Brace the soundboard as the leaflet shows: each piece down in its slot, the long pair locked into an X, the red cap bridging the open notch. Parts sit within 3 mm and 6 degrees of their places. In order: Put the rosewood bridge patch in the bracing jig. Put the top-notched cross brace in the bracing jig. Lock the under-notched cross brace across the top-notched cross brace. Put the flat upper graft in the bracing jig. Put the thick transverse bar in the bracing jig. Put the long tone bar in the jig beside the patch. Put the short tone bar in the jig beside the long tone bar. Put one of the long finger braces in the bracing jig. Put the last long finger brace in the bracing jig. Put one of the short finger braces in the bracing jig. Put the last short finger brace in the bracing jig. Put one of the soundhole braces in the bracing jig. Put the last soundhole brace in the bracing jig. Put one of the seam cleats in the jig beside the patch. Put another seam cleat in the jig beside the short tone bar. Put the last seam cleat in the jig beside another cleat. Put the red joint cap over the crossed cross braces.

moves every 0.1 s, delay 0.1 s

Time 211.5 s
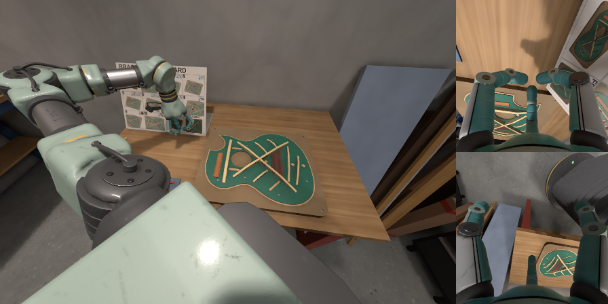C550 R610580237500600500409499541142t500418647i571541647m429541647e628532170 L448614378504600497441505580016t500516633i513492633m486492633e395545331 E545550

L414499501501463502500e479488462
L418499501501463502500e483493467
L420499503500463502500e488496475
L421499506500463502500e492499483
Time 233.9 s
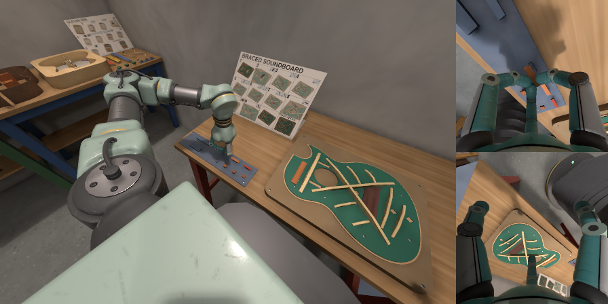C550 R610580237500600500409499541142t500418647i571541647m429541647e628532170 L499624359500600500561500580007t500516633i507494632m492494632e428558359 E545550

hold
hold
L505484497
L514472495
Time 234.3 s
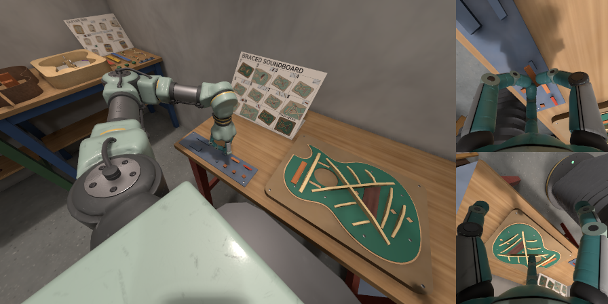C550 R610580237500600500409499541142t500418647i571541647m429541647e628532170 L499623359500600500561500580007t500516633i507494632m492494632e428558359 E545550

Re501501501 L535469492501500501500e539489516
L556477491502500501500e563491522
L572488489503500502500
L579496488503500501500
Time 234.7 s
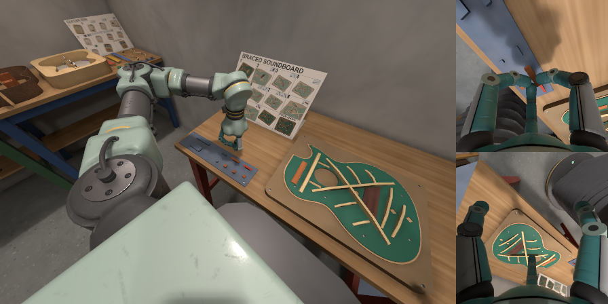C550 R610580237500600500409500541142t500418647i571541647m429541647e628532170 L511614357499600501561500580007t500516633i507494632m492494632e438555363 E545550

L581501485503500501500
L582502484503500501500
L581500483504500501500
L581497483
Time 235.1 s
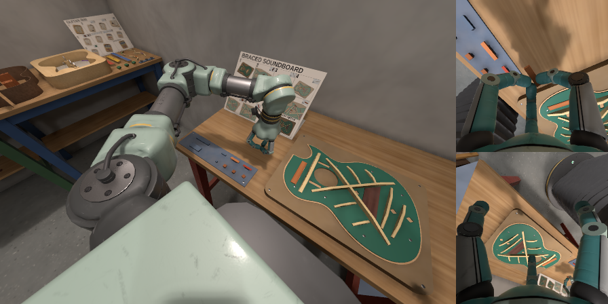C550 R610580237500600500409499541142t500418647i571541647m429541647e627532170 L538615353497600504561499580007t500516633i507494632m492494632e467555368 E545550

L581496483504499500500
L581497483
L581497484504500500500
L581497486503500500500
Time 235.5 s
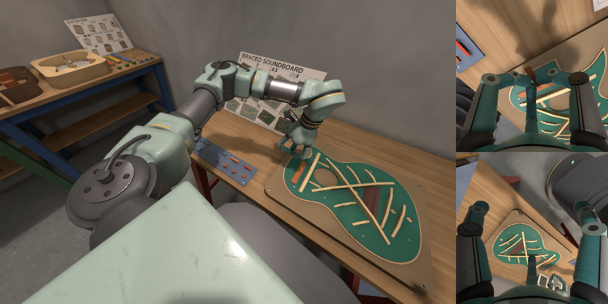C550 R610580237500600500409499541142t500418647i571541647m429541647e627532170 L566614348496600508560497580007t500516633i507494632m492494631e496554363 E545550

L580501487504500501500
L576507487
L559518490503500500500
L538527495
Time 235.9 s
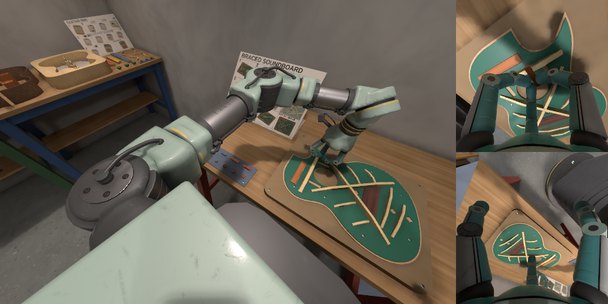C550 R610580237500600500409499541142t500418647i571541647m429541647e627532170 L592615343494599511560495580007t500516633i507494632m493494631e523552349 E545550

L517528499
L505521501
L499513501
L498507500
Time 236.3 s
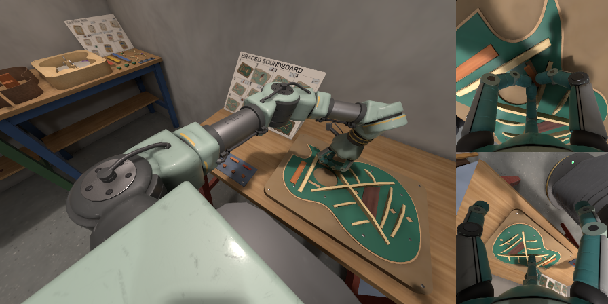C550 R609580237500600500409499541142t500418647i571541647m429541647e627532170 L599624343494599512560494580007t500516633i507494632m493494631e532558340 E545550

L498503499
hold
hold
hold
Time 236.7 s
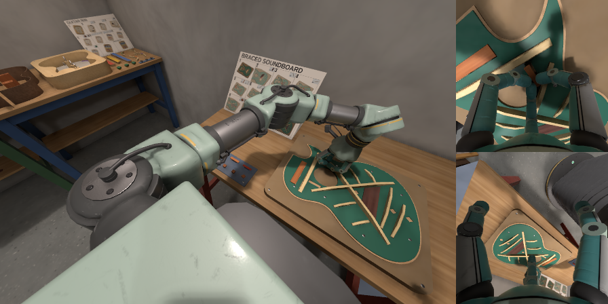C550 R610580237499600501409499541142t500418647i571541647m429541647e627532170 L600625343494599512560494580007t500516633i507494632m493494631e532559340 E545550

hold
hold
hold
L497499500
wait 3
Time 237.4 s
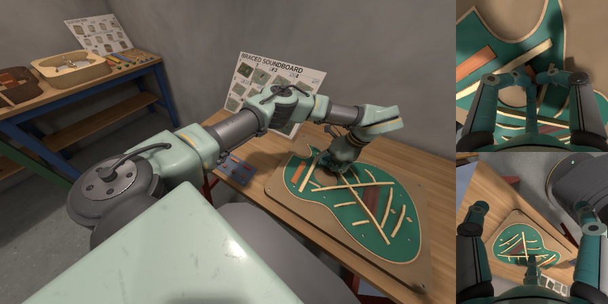C550 R610580237499600500409499541142t500418647i571541647m429541647e627532170 L599625343494599512560494580007t500516633i507494632m493494631e532559341 E545550

L498501500
L497504500
L497505501
L498504501
